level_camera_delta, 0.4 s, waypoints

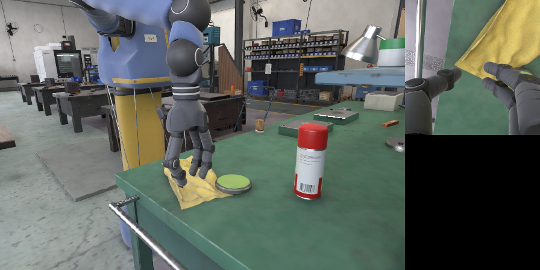R -36 251 546, 0 100 0, 59 0 81, 36, tips 0 -30 177, 15 29 178, -15 29 178. Camera 1175, -1 28 96, 100 3 0

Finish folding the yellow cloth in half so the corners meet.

R492505508499476492519t500491500i500509500m500508500
